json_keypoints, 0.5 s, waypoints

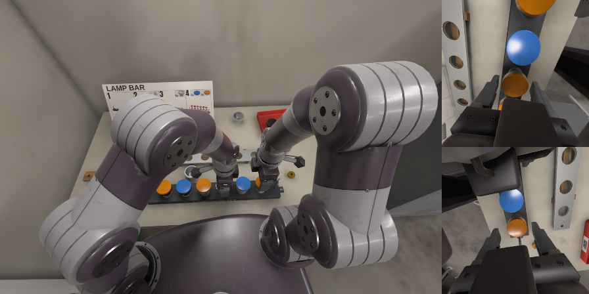R 266 -203 129, 1 0 -100, 99 -13 0, 68. L 285 -76 85, 0 0 -100, -99 14 0, 68. Base. Camera 11 -15 744, 55 -10 -83, -19 -98 0
{"right": {"points": [264.9, -203.9, 248.9, 222.0, -197.4, 128.6, 309.1, -209.3, 129.1]}, "left": {"points": [285.1, -76.2, 205.1, 241.2, -69.9, 85.2, 328.4, -81.8, 85.0]}, "base": [0.0, 0.0, 0.000]}

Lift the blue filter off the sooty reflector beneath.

{"right": {"points": [265.2, -204.2, 248.9, 222.2, -197.5, 128.7, 309.4, -209.4, 129.1]}, "left": {"points": [287.2, -62.7, 230.7, 243.3, -56.3, 110.8, 330.5, -68.3, 110.5]}, "base": [0.1, -0.1, 0.000]}
